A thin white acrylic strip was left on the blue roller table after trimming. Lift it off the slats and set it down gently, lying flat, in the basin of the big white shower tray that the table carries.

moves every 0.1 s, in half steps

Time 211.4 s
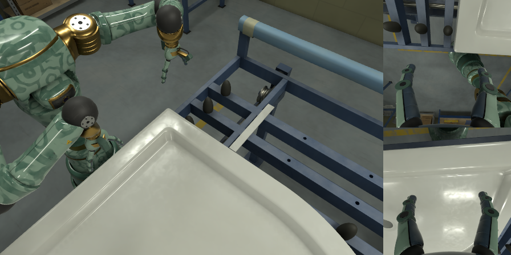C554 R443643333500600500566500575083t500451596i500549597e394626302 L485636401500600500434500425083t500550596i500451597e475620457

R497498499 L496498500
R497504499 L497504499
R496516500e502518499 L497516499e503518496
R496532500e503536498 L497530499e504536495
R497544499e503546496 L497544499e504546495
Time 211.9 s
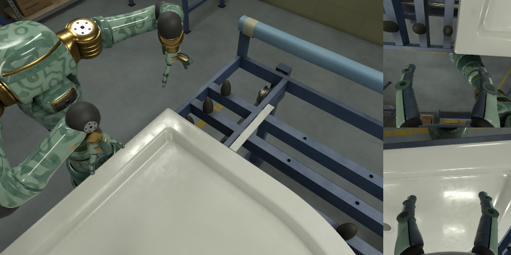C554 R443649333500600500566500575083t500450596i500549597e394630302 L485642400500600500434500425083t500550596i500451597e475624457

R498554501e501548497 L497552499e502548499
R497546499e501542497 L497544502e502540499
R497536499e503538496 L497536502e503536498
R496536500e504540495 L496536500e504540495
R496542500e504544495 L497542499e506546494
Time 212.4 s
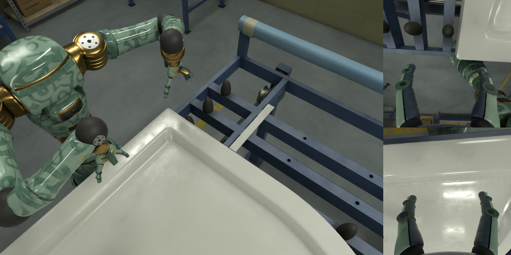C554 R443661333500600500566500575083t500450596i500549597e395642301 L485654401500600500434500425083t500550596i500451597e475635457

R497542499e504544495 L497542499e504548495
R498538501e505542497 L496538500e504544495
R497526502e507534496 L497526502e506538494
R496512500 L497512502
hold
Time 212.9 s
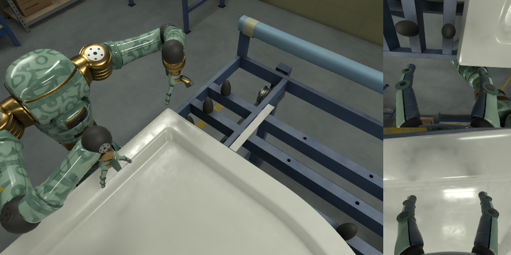C554 R443668333500600500566500575083t500450596i500549597e396651300 L485661401500600500434500425083t500550596i500451597e476645457

hold
hold
hold
L513504495500488496500
L532508491501474493500
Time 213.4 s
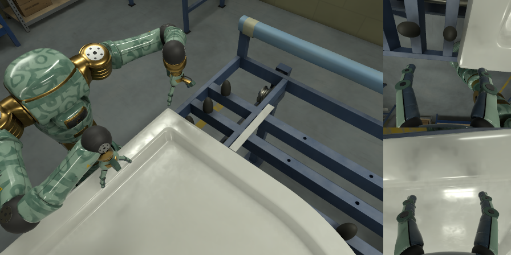C554 R443668333500600500566500575083t500450596i500549597e396651300 L487662400502600500439501421083t500550596i500451597e476645457

L548512487500466491500
L557514484499464489500t500497500i500503500e512502477
L564516483500462488500t500494502i500510503
L568516482500462488500t500498500i500504500e516498471
L569516484499462489500t500496501i500506502
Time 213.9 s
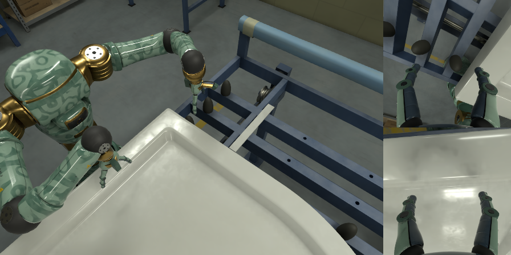C554 R443669333500600500566500575083t500450596i500549597e396652300 L505667396510599502470505405078t500546597i500457598e479646451

L570516486499462489500t500486502i500520502
L570518486500462488500t500497499i500502499
L567520485500462488500t500495498i500503497
L569520484499462489500t500499499i500501499
L569520484499462489500t500500499i500498498
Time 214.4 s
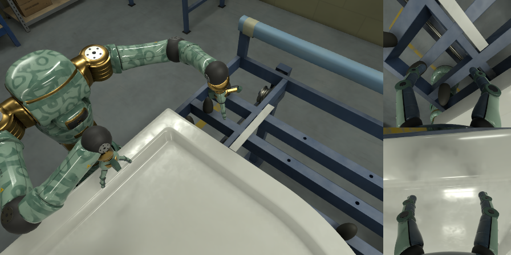C554 R443668333500600500566500575083t500450596i500549597e396652300 L525672392518598507506506400060t500537597i500466598e483648441

L566522483500462488500t500498499i500502499
L563526485500462488500t500496499
L564528487500462488500t500495500i500503500
R497498502 L562532488499462489500t500498500i500503500
L552534491499462489500t500489500i500518498
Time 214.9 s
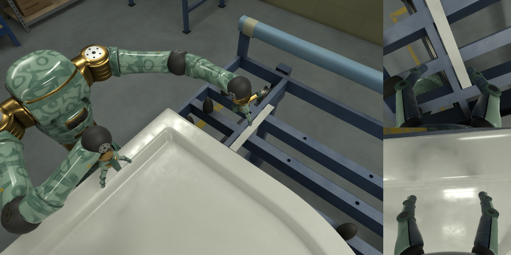C554 R443668333500600500566500575083t500450596i500549597e396652300 L543680388524596514542503409053t500533596i500469597e486649426

L541534495500464488500t500499500i500501500
L525528500501468490500t500493500i500511499
L508520502501476493500t500504500i500492500
L499510503500486496500
Li500492500
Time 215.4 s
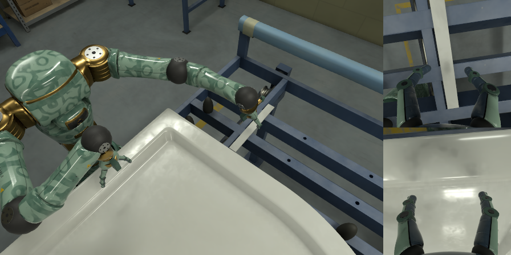C554 R443668334500600500566500575083t500450596i500549597e396652300 L549686388526594520561500421049t500531596i500471597e486650417

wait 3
R497498499 L496498500
L497500502t500499500i500502500
L501510506503500494500t500494500i500509500
L507524512509500488500t500495500i500505500
L509536516514500483500
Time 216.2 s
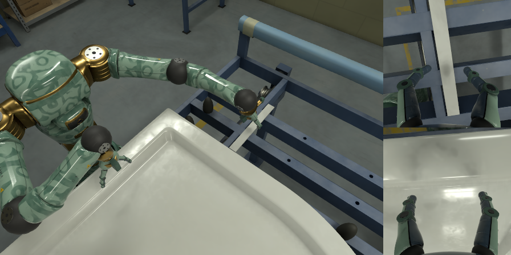C554 R443668333500600500566500575083t500450596i500549597e396652300 L549688389529593522561500420045t500529596i500473597e485652418

L508542514513500481500t500497500i500506500
L503538510510502485500t500492499i500514498
L499528503507502492500t500497500i500505500
L501514497504500495500i500498500
L505504493t500500501i500496501
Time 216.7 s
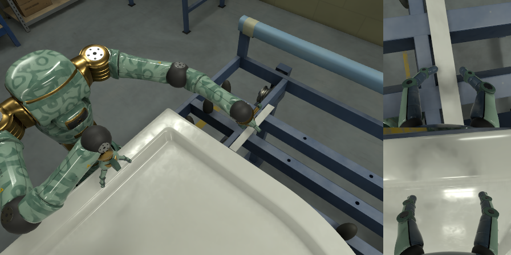C554 R443668333500600500566500575083t500450596i500549597e396652300 L552698392540587530560500420030t500522596i500482595e485656418

L508502491t500499500i500496501
L508504491i500498502
L505506493
L503508496t500495500i500500502
L500510500i500500501
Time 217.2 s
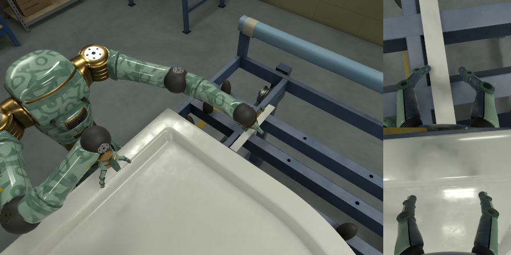C554 R442668333500600500566500575083t500450596i500549597e396652300 L554697389540586531560501420038t500521596i500472596e484655411

Lt500495500
Lt500495500i500501501
Lt500495500
Lt500495500
Lt500495500
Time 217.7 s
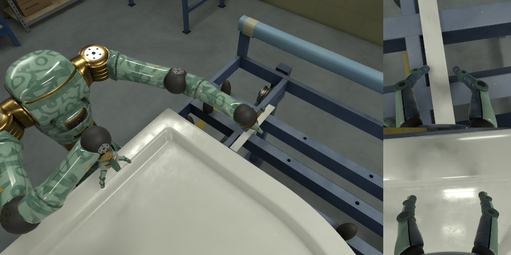C554 R442668333500600500566500575083t500450596i500549597e396652300 L554698389540586531560501420030t500512596i500471595e484655410

Lt500495500
Lt500495500
Lt500495500
Lt500495500
Lt500497500i500503502
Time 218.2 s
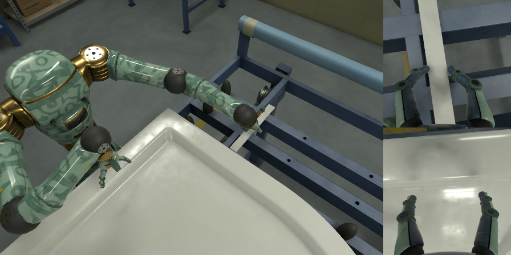C554 R442668333500600500566500575083t500450596i500549597e396652300 L554698389540586531560501420023t500505597i500471595e484655410

Lt500494497i500513500
Lt500487492i500525496
Lt500485490i500530493
Lt500491494i500525495
L498508501t500490493i500526494
L498502501t500489493i500528494
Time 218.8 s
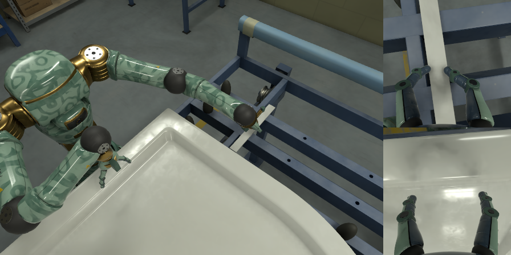C554 R442668333500600500566500575083t500450596i500549597e396652300 L554698389540586531560501420017t500501594i500473595e484655410

L498494501t500488492i500529492
L498476501t500487491i500530491
L495460503t500485489i500530489
L493448504t500489493i500522494
L495446503t500494497i500514498
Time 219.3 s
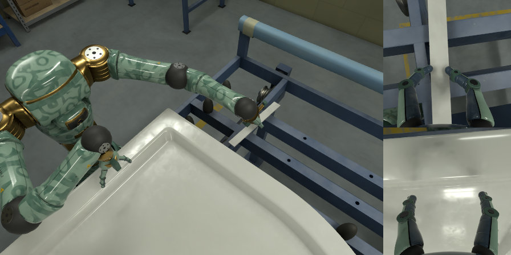C554 R443668333500600500566500575083t500450596i500549597e396652300 L554689389540586531560500420016t500502595i500475596e485652413

L497464502
hold
hold
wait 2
L494496501
L491496500
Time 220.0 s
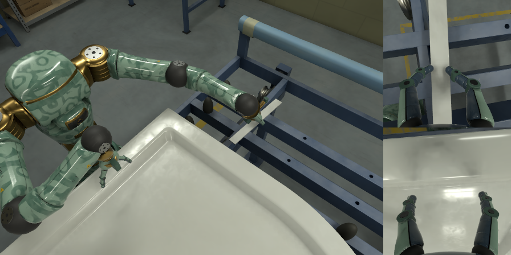C554 R443668333500600500566500575083t500450596i500549597e396652300 L555687390540587530560500420016t500503596i500476597e485650413

L489496501
hold
hold
L496500500
L498510497500506500500
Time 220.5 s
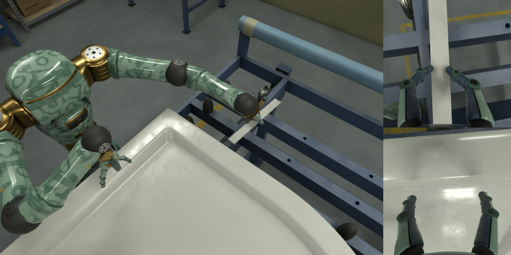C554 R443668333500600500566500575083t500450596i500549597e396652300 L554687390540587530560500420016t500503596i500476597e485651414

L500522496500512500500
L502532495500516500500
L504536495500516500500
L504530495499514498500
L501522497499510498500
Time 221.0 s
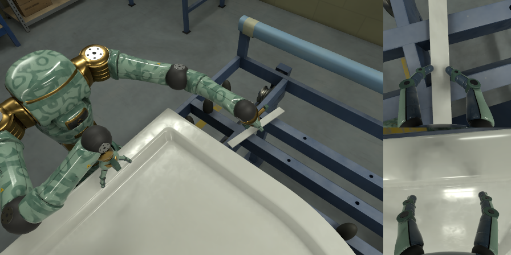C554 R443668333500600500566500575083t500450596i500549597e396652300 L556695388543587525549500413016t500503596i500476597e485654414

L497512499
L495506498500502500500i500513497
Lt500501499i500509498
L494500501t500514501i500502499
Lt500522501i500497500
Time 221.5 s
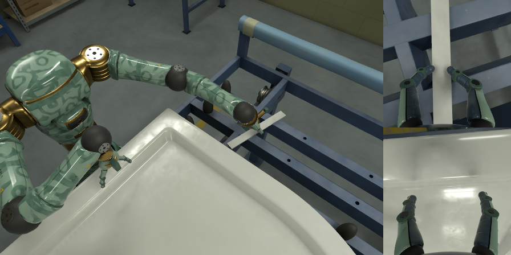C554 R443668333500600500566500575083t500450596i500549597e396652300 L556697387544586524547500412017t500507596i500479596e484655413

Lt500523501i500493501
Lt500515500i500494501
Lt500506499
Lt500501500
L495498503500498500500t500499500
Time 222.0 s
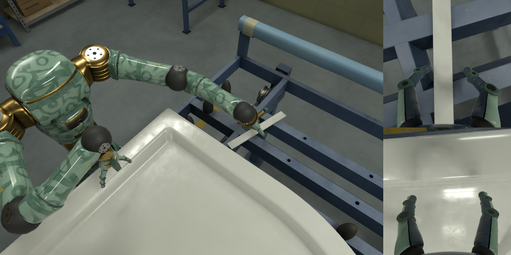C554 R443668333500600500566500575083t500450596i500549597e396652300 L556697388544586524547500412045t500528596i500473597e485655414

L492498507500492500500
L489500513500486500500t500496500i500503500
L488504511500486500500t500494499i500509499
L490510506500490500500t500498500i500503500
Lt500492499i500512498
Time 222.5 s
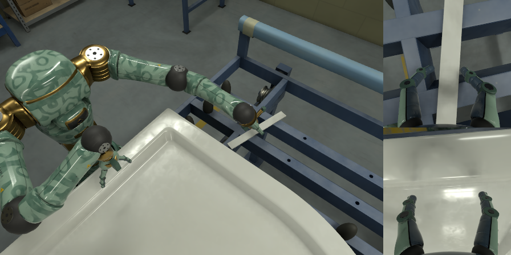C554 R443668333500600500566500575083t500450596i500549597e396652300 L555699390541587528556500417035t500524596i500478597e484656414

Lt500501500i500498500
hold
hold
Lt500499500i500499500
Lt500495500i500505500
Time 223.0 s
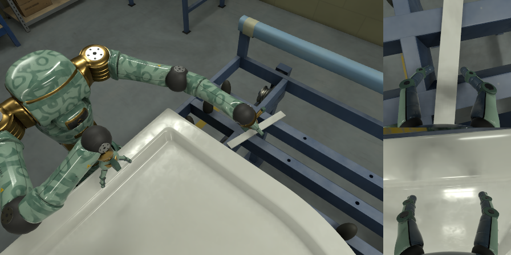C554 R443668333500600500566500575083t500450596i500549597e396652300 L555699390541587528556500417035t500523596i500477597e484656414

Li500505500
Lt500495500i500505500
Lt500495500i500505500
Lt500495500i500505500
Lt500496499i500507498
Lt500488496i500518493
Lt500481492i500528486
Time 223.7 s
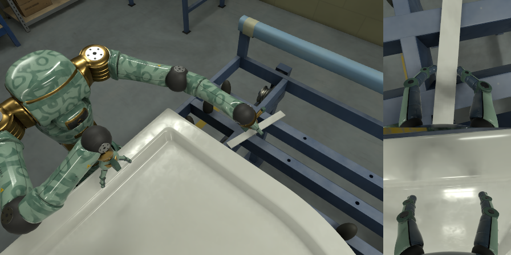C554 R443668333500600500566500575083t500450596i500549597e396652300 L555699389541587528556500417025t500518597i500482597e484656414

Lt500480491i500529485
Lt500479490i500529484
L496494500
L494486501
L494472501
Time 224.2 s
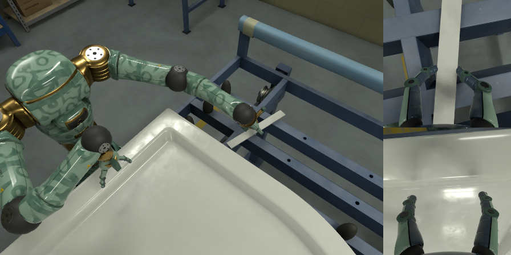C554 R443668333500600500566500575083t500450596i500549597e396652300 L555699389541587528556500417022t500517596i500484596e484656414

L494460501
L494450501
L496446500
L497458502
hold
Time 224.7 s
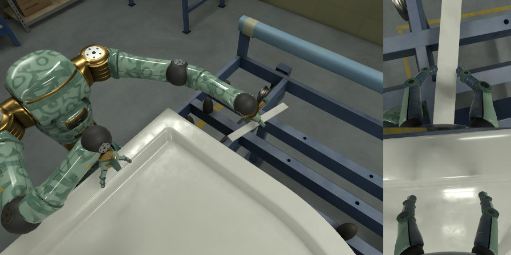C554 R443668333500600500566500575083t500450596i500549597e396652300 L555687390541587528556500417022t500517596i500484596e485651416

hold
L496492500
L494466497500502500500
L489436492500506500500
L479418480500516500500
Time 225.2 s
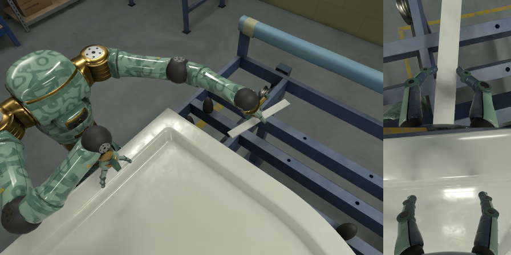C554 R443668333500600500566500575083t500450596i500549597e396652300 L554680389542587527554500416022t500517596i500484596e486648416

L468414463500526500500
L454430443500532500500
L444452428500534500500
L440474421499536498500
L441488420499538498500
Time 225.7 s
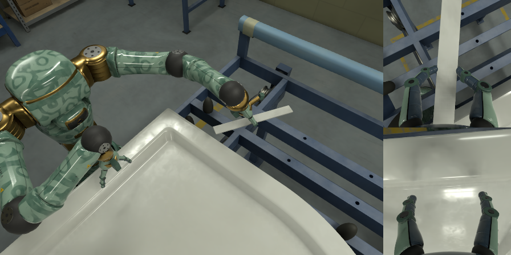C554 R443668333500600500566500575083t500450596i500549597e396652300 L543665373548586514528500404022t500517596i500484596e486643417

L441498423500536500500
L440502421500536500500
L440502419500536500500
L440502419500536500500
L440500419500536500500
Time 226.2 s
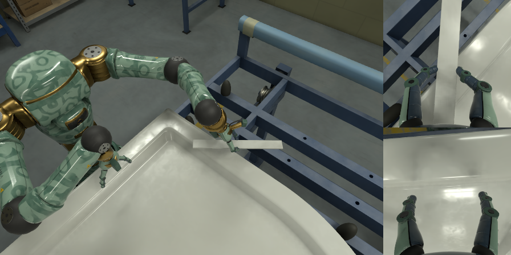C554 R443668333500600500566500575083t500450596i500549597e396652300 L528665350550586497494500400022t500517596i500484596e485644409

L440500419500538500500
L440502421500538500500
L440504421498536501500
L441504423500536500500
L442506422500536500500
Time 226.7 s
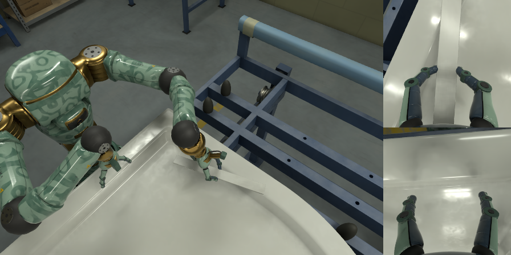C554 R443668333500600500566500575083t500450596i500549597e396652300 L512666328546587480460500408022t500517596i500484596e481644397

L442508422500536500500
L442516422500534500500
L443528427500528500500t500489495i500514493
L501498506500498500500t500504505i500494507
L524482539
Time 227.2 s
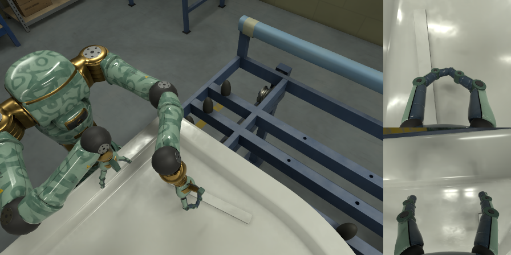C554 R442668333500600500566500575083t500450596i500549597e396652300 L502669313541587471441501419000t500506593i500498592e476645387

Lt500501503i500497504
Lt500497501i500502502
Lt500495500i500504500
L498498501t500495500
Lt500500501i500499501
